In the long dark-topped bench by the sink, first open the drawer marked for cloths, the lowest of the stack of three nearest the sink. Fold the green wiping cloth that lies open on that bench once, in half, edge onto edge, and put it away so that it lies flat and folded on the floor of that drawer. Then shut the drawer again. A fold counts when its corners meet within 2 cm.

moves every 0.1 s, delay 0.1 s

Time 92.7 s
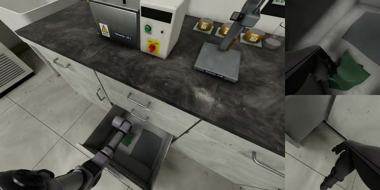C557 R556704195479590463544543579096t515488623i526605624m505606625r484606622l460602603e507635131 L464740315474591468445459427000t514461624i521451625m505454625r488457556l472460551e439656244 E529557

hold
hold
hold
hold
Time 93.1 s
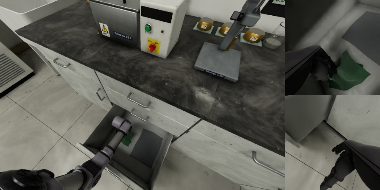C557 R556704195479590463544543579096t515488623i526605624m505606625r484606622l460602603e507635131 L464740316474591469445459427000t514461624i521451625m505454625r488457556l472460551e439656243 E529557

hold
hold
hold
hold
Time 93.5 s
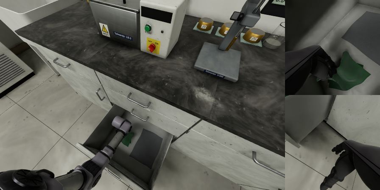C557 R556704195479590463544543579096t515488623i526605624m505606625r484606622l460602603e507635131 L464740316474591469445459427000t514461624i521451625m505454625r488457556l472460551e439656243 E529557

hold
hold
hold
L497499495497499502500
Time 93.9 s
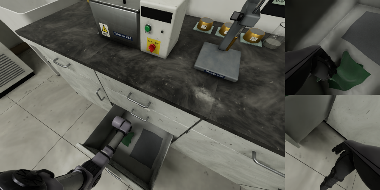C557 R556704195479590463544543579096t515488623i526605624m505606625r484606622l460602603e507635131 L464740316474591469445459427000t514461624i521451625m505454625r488457556l472460551e439656243 E529557

L493497490494497505500
L491496488492496506500
L491497487491496507500
L490496487491496507500
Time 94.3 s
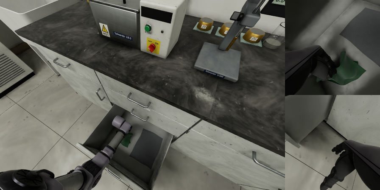C557 R556704195479590463544543579096t515488623i526605624m505606625r484606622l460602603e507635131 L461739311470586460451450429000t514461623i521451625m505454625r488457556l472460551e439656243 E529557

L491496487491496507500
L491498487491497506500
L492499487491497506500
L491500487491497506500
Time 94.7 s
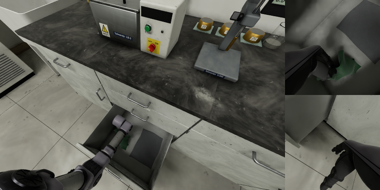C557 R556704195479590463544543579096t515488623i526605624m505606625r484606622l460602603e507635131 L457738305464577447460437434000t514461623i521451625m505453625r488457556l472460551e440656244 E529557

L492501487491498505500
L492502486491498505500
L492503486492498505500
L492503486491498506500
